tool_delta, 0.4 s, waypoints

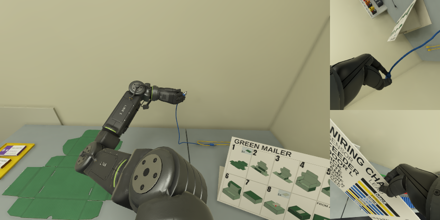R 288 158 -794, -17 98 10, 87 19 -46, 0, tips 13 34 104, 18 44 105, 4 43 104, -10 42 103, -23 41 92. L 76 324 580, 72 21 66, -68 1 74, 3, tips 13 -28 104, 13 -49 105, 6 -38 53, -9 -35 47, -18 -35 43. Base. Head 86 34. Camera 1562, 0 56 83, 100 0 0

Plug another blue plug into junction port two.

R500499499t501530483i498479488m500496498r500497499l500498500 L421514467503484501497t501488496i502512495m500500500r500500500l500500500 B500500500 E500500
